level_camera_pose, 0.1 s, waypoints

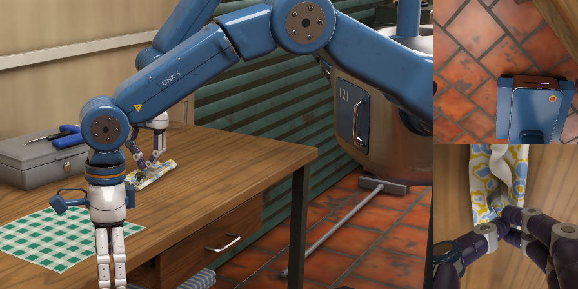R -165 512 1535, -13 99 5, 94 14 -31, 0, tips 0 -4 145, 12 4 146, -12 4 146. L -160 497 964, 0 100 0, -22 0 98, 126, tips 0 75 145, 12 -74 147, -12 -74 147. Camera 567, 0 29 96, 100 -1 0
R459628634487599505594514469000t500500500i500500500m500500500 L460624491500600500478500598126t500500500i500500500m500500500

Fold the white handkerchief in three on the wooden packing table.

R460629633483598506593518469021t500485501i500515500m500514500
